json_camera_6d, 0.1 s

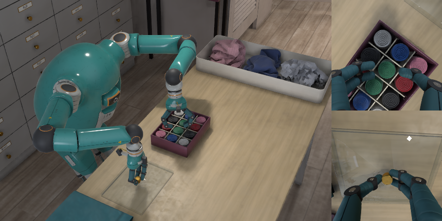R -110 269 1639, 3 79 62, 41 -57 71, 14, tips 0 -17 145, 12 14 146, -12 14 147. L 55 74 1825, 10 91 40, -99 11 -2, 46, tips 0 32 130, 12 -31 131, -12 -31 131. Base. Camera 1262, -2 -79 -62
{"right": {"position": [-0.110, 0.269, 1.639], "rotation": [-0.911, -0.233, 0.341, 0.412, -0.571, 0.710], "gripper": 0.014, "thumb": [0.000, -0.017, 0.145], "index": [0.012, 0.014, 0.146], "middle": [-0.012, 0.014, 0.147]}, "left": {"position": [0.055, 0.074, 1.825], "rotation": [0.065, 0.391, -0.918, -0.993, 0.114, -0.022], "gripper": 0.046, "thumb": [0.000, 0.032, 0.130], "index": [0.012, -0.031, 0.131], "middle": [-0.012, -0.031, 0.131]}, "base": [0.000, 0.000, 0.000]}

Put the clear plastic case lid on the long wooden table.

{"right": {"position": [-0.109, 0.274, 1.644], "rotation": [-0.910, -0.232, 0.342, 0.412, -0.570, 0.710], "gripper": 0.000, "thumb": [0.000, 0.000, 0.138], "index": [0.012, 0.002, 0.141], "middle": [-0.012, 0.001, 0.141]}, "left": {"position": [0.055, 0.073, 1.825], "rotation": [0.066, 0.391, -0.918, -0.993, 0.115, -0.022], "gripper": 0.046, "thumb": [0.000, 0.032, 0.130], "index": [0.012, -0.031, 0.130], "middle": [-0.012, -0.031, 0.130]}, "base": [0.000, 0.000, 0.000]}
